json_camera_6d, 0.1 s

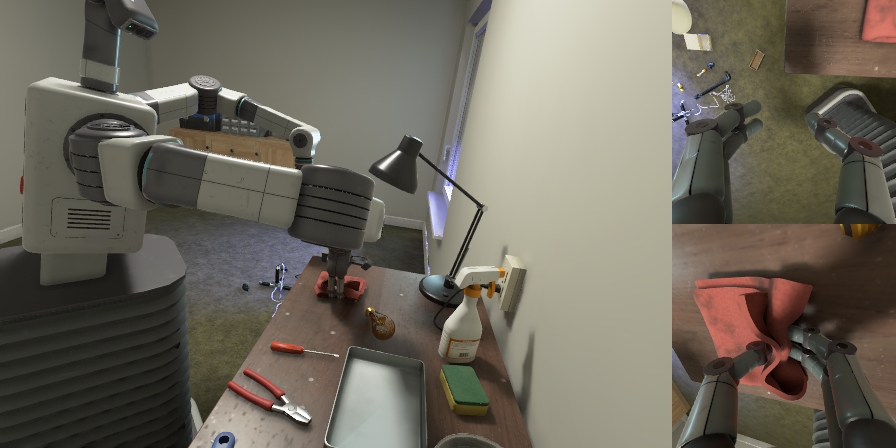R 6 184 979, -3 82 58, -23 56 -80, 8, tips 0 -16 145, 12 9 146, -12 9 147. L -105 -42 1188, -2 94 33, -22 32 -92, 48, tips 0 33 145, 12 -33 147, -12 -32 147. Camera 1297, 9 -93 -35
{"right": {"position": [0.006, 0.184, 0.979], "rotation": [0.972, 0.157, -0.176, -0.234, 0.557, -0.797], "gripper": 0.008, "thumb": [0.000, -0.016, 0.145], "index": [0.012, 0.009, 0.146], "middle": [-0.012, 0.009, 0.147]}, "left": {"position": [-0.105, -0.042, 1.188], "rotation": [0.976, 0.093, -0.197, -0.217, 0.319, -0.923], "gripper": 0.048, "thumb": [0.000, 0.033, 0.145], "index": [0.012, -0.033, 0.147], "middle": [-0.012, -0.032, 0.147]}}

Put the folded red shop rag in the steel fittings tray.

{"right": {"position": [0.007, 0.180, 0.977], "rotation": [0.972, 0.155, -0.177, -0.233, 0.550, -0.802], "gripper": 0.000, "thumb": [0.000, 0.014, 0.129], "index": [0.012, -0.012, 0.135], "middle": [-0.012, -0.015, 0.134]}, "left": {"position": [-0.105, -0.042, 1.188], "rotation": [0.976, 0.093, -0.198, -0.217, 0.318, -0.923], "gripper": 0.048, "thumb": [0.000, 0.034, 0.145], "index": [0.012, -0.033, 0.147], "middle": [-0.012, -0.032, 0.147]}}
